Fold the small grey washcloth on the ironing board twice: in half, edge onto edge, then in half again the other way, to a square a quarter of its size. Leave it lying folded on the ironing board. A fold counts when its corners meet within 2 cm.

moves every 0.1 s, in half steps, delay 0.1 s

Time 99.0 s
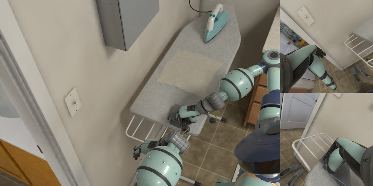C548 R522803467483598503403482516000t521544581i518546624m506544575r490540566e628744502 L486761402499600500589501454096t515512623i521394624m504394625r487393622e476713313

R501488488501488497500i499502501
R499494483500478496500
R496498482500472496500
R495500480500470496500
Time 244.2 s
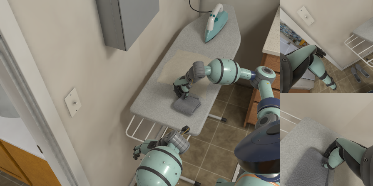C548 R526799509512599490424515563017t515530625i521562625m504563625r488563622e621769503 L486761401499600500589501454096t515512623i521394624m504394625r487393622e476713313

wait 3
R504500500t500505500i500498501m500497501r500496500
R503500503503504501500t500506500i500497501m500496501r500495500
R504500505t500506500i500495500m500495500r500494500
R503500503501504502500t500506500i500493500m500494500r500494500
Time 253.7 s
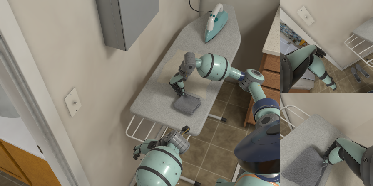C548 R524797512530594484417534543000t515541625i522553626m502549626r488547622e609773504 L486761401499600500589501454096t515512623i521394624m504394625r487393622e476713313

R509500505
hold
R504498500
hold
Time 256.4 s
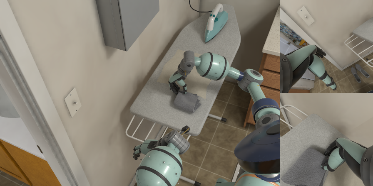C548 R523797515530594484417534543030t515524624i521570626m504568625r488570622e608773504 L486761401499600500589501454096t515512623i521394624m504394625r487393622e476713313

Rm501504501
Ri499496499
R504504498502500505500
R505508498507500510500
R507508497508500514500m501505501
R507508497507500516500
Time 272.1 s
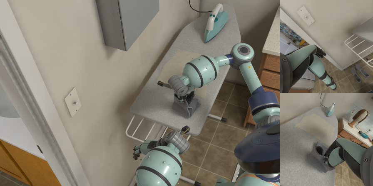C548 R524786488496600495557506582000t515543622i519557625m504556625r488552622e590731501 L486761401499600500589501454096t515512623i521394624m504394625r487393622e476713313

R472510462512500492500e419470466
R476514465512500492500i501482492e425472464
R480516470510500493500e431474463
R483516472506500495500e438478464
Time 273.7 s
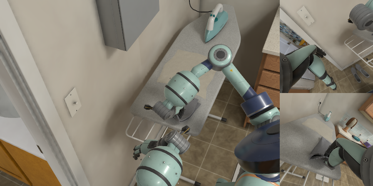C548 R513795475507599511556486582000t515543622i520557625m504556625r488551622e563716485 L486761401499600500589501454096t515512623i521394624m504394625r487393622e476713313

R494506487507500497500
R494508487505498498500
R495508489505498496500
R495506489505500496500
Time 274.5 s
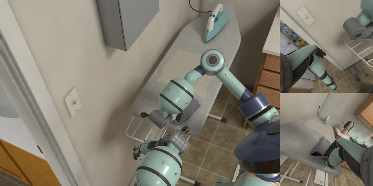C548 R511797472512598517555479581000t515543622i520557625m504556625r488551622e555718480 L486761401499600500589501454096t515512623i521394624m504394625r487393622e476713313

hold
R499504494500498500500
R497510493498496501500
R496514491497496503500
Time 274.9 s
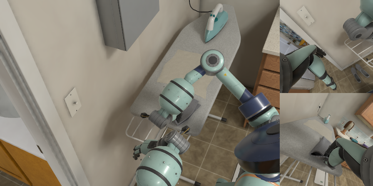C548 R511798472511598517555479581000t515543622i520557625m504556625r488551622e555718480 L486761401499600500589501454096t515512623i521394624m504394625r487393622e476713313

R498514490495496504500
R499508494
hold
hold
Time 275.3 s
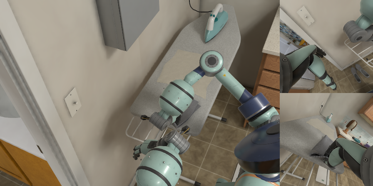C548 R510800470509598515553482583000t515543622i520557625m504556625r488551622e554719480 L486761401499600500589501454096t515512623i521394624m504394625r487393622e476713313

hold
Rt503521490i500485494m500493496r500502500
Rt501503498i501499498m500504499r500508500
Rt500482502i501514500m500512500r500520500
Rt499474502i500518500m500516500r500523500
Rt499472502i500519500m500516500r500517500
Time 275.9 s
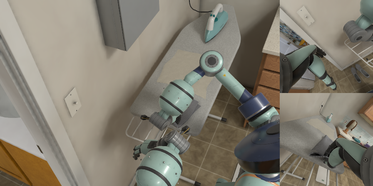C548 R509800470509598515553482583005t516540622i521561625m504561625r488559622e554719480 L486761401499600500589501454096t515512623i521394624m504394625r487393622e476713313

Rt499486500i500510500m500511500r500509499
Rt500496500i500503500
hold
hold
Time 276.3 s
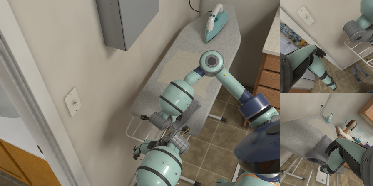C548 R509800470509598515553482583046t515516624i521578625m504577625r487577621e554719480 L486761401499600500589501454096t515512623i521394624m504394625r487393622e476713313

Ri500499500
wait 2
R500498496
R499498492
R494496487498498501500
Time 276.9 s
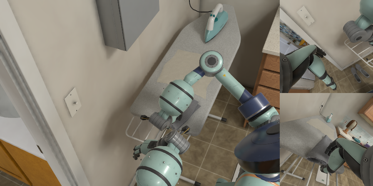C548 R509800470509598515553482583046t515516624i521577625m504577625r487577621e554719480 L486761401499600500589501454096t515512623i521394624m504394625r487393622e476713313

R489492481496496502500
R485490476495496502500
R482490475494494505500
R486486478492494506500
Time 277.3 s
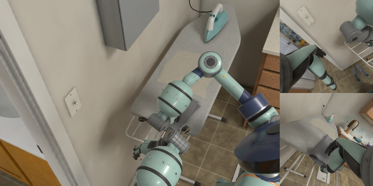C548 R506799466508599512551485585045t515516624i521577625m504577625r487577621e553719479 L486761401499600500589501454096t515512623i521394624m504394625r487393622e476713313

R490476483491492504500
R497464488491488504500
R501450493490486507500
R501446497490486507500e526482508
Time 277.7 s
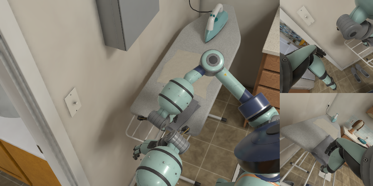C548 R504794462503600506545493589045t515516624i521577625m504577625r487577621e554717479 L486762401499600500589501454096t515512623i521394624m504394625r487393622e476713313

R504454498491488504500e518486505
R502470499493492503500e508496503
R502486499
hold
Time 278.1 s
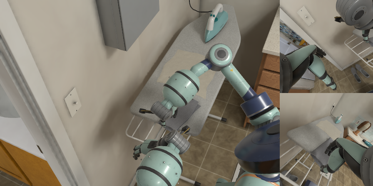C548 R503785462500600500538500592045t515516624i521577625m504577625r487577621e561712481 L486761401499600501589501454096t515512623i521394624m504394625r487393622e476713313

hold
hold
R522490514500492500500
R541480532500482500500
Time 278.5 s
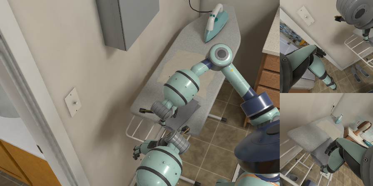C548 R504785462500600500538500593045t515516624i521577625m504577625r487577621e561712481 L486761401499600500589501454096t515512623i521394624m504394625r487393622e476713313

R555474545500476500500
R562472551500474500500
R563472553500472500500
R560474552500474500500e584514535
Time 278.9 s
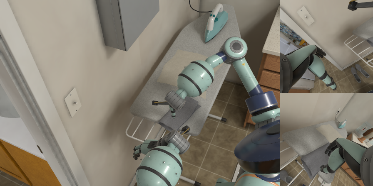C548 R513781471500600500523500597045t515516624i521577625m504577625r487577621e577712489 L486761402499600500589501454096t515512623i521394624m504394625r487393622e476713313

R562478551502476499500
R565482552502476499500
R570490554499474498500
R574494559499472498500
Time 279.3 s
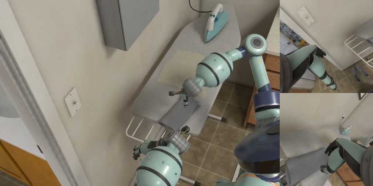C548 R528776484500600500501500600045t515516624i521577625m504577625r487577621e599716497 L486762401499600500589501454096t515512623i521394624m504394625r487393622e476713313

R574496559500472500500
R574498557500474500500
R574500557502474499500
R574500559502474499500
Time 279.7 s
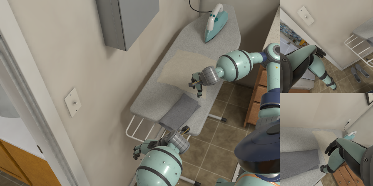C548 R541775495500600499484501599045t515516624i521577625m504577625r487577621e624734501 L486761402499600500589501454096t515512623i521394624m504394625r487393622e476713313

R571500556500476500500
R567500551499478498500
R550498539501484497500
R533498525502490499500
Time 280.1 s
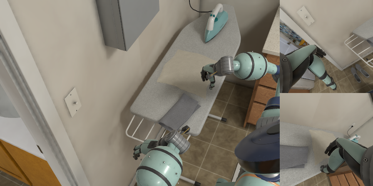C548 R555776507500600499466500594045t515516624i521577625m504577625r487577621e642758497 L486761402499600500589501454096t515512623i521394624m504394625r487393622e476713313

R516498511
R507498501500498500500
R504498498
hold
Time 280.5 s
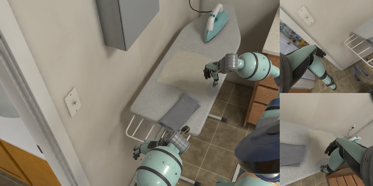C548 R559775511500600500462500592045t515516624i521577625m504577625r487577621e646763495 L486761401499600500589501454096t515512623i521394624m504394625r487393622e476713313

Rt500502500i500499500m500499500r500499500
R497502497500508500500t500505500i500496500m500496500r500496500
R491508495497516499500
R485514491496524500500t500504500i500496500m500496500r500496500
R481518491494532501500t500503500i500499500m500499500r500497500
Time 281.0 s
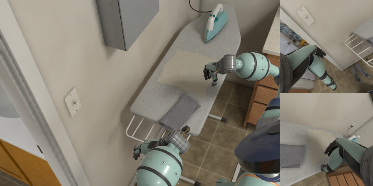C548 R558776510500600499467501594039t515520624i521574625m504574625r488574621e645761496 L486761401499600500589501454096t515512623i521394624m504394625r487393622e476713313

R476518491494536501500t501512498i500494499m500497500
R476520491494538501500t500501500i500499500m500498500
R476520491494538501500t500506499i500496500m500498500
R478520490494536501500t499495501i500501501
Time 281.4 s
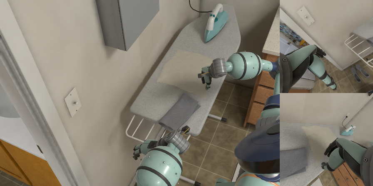C548 R553781509499600495492505600027t516528623i521569625m504571625r488571621e638751499 L486761401499600500589501454096t515512623i521394624m504394625r487393622e476713313

R477520488494536501500
R478520490494538501500i500502500
R479518492495538502500
R481516491495538502500
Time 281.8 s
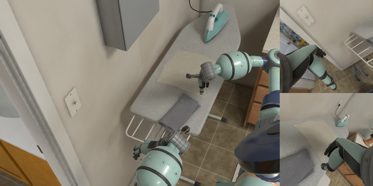C548 R548786506497600491519510598032t515524624i521570625m504570625r488571621e628742502 L486761401499600500589501454096t515512623i521394624m504394625r487393622e476713313

R486516493494536501500
R489514494494534501500
R489516494496526500500
R490516493496516502500
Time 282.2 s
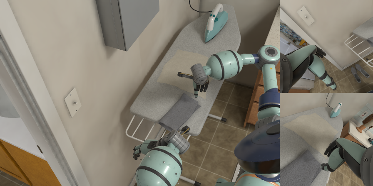C548 R544790505494599488545514588032t515523624i521571625m504570625r488571621e619738503 L486761401499600500589501454096t515512623i521394624m504394625r487393622e476713313

R491522495498508501500
R494528496
R496534495
R499534498
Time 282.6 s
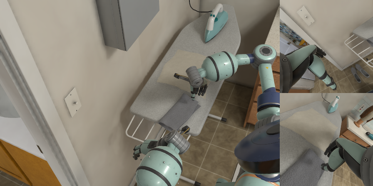C548 R541795504492599487551515584032t515523624i521571625m504570625r488571621e615737503 L486761401499600500589501454096t515512623i521394624m504394625r487393622e476713313

R502532499
R504528498
R504516498
hold
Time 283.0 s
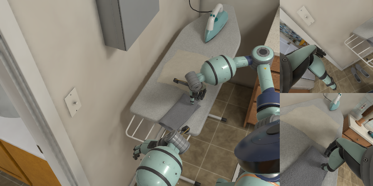C548 R541802504493599487551515584032t515523624i521571625m504570625r488571621e614739504 L486761401499600500589501454096t515512623i521394624m504394625r487393622e476713313

hold
R502502499
R502506499
R502506499501502502500
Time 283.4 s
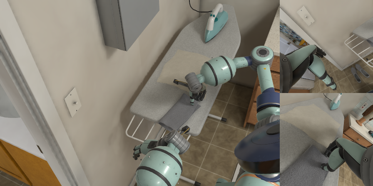C548 R540803504492599487551516584032t515523624i521571625m504570625r488571621e614740504 L486761401499600500589501454096t515512623i521394624m504394625r487393622e476713313

R504504498
R504502498
Rt501500500
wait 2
R503500497505498496500
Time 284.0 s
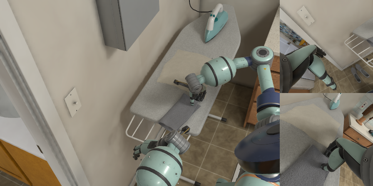C548 R540804504491599487552515584032t514523624i521571625m504570625r488571621e614740504 L486761401499600500589501454096t515512623i521394624m504394625r487393622e476713313

R503500497509498491500t501499500i500500501e456480500
R503498497507500492500
hold
hold
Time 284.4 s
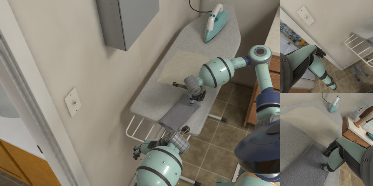C548 R541804504495600492552509585033t515523624i521571626m504570625r488571621e611738504 L486761401499600500589501454096t515512623i521394624m504394625r487393622e476713313

hold
hold
hold
R501502497t500503500i500494499m500497500r500497500
R500504496504500500500t500504500i500493499m500496500r500496500
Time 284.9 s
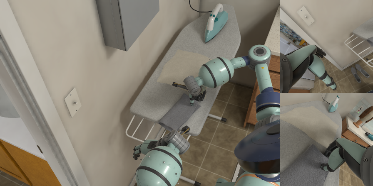C548 R541804504496600492552509585033t515523624i521571626m504570625r488571621e611738504 L486761401499600500589501454096t515512623i521394624m504394625r487393622e476713313

R499502492507500497500t500504500m500496500r500496500
R498500490512500492500t500504500i500495500m500496500r500496500
R498498490518500487500t500503500m500496500r500496500
R497498488522500486500t500503500i500496500m500496500r500496500
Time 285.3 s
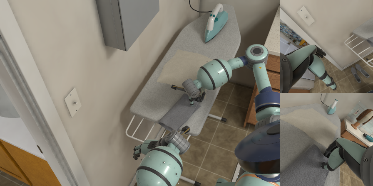C548 R540804503499600498552502585022t515527624i521563625m504565625r488566621e608737504 L486761401499600500589501454096t515512623i521394624m504394625r487393622e476713313

R497500488522500486500t500503500i500495500m500496500r500496500
R498500490521500488500t500503500m500496500r500496500
R498502490516500491500t500502501i500495500m500496500r500496500
R499504492510500493500t500502501i500495500m500495500r500496500
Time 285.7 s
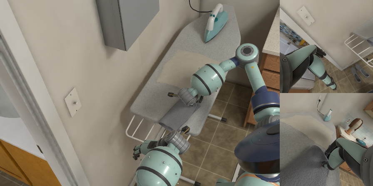C548 R539803501508599513551485585012t515532624i521558625m504561625r488561621e598734503 L486761401499600500589501454096t515512623i521394624m504394625r487393622e476713313

R499504494t500502501i500495500m500495500r500496500
R500504496t500503501i500495500m500495500r500496500
Rt500503500i500494499m500495500r500496500
R504502498t500504500i500492498m500494499r500496500
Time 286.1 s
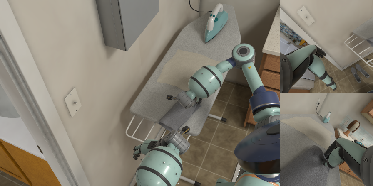C548 R538803500510598516551481584004t515536624i521555627m504557626r488556621e593733502 L486761401499600500589501454096t515512623i521394624m504394625r487393622e476713313

Rt500505500m500493499r500496500
Rt499500500i500496499m500493499r500496500
Rm500492499r500496500
Rt501514495i498489496m500493496r500495500
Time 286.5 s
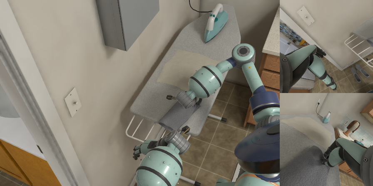C548 R538803500510598516551481584003t516536625i522554627m504554628r487551621e593733502 L486761401499600500589501454096t515512623i521394624m504394625r487393622e476713313

R502502499t502526490i498482493m501490494
R502498499495502502500t504536483i497477489m501488492e490496498
R505492502490502507500e504496498
R508490503484502509500i495479490
